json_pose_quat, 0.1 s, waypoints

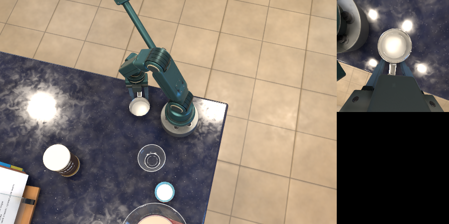R 94 -153 35, 6 13 -99, 88 -47 0, 44. Camera 250 354 1237, -17 -31 -94, -86 51 -1
{"arm": {"position": [0.094, -0.153, 0.035], "rotation": [0.039, -0.855, -0.513, -0.060], "gripper": 0.044}}

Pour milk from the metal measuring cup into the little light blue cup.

{"arm": {"position": [0.092, -0.157, 0.057], "rotation": [0.040, -0.854, -0.515, -0.060], "gripper": 0.058}}
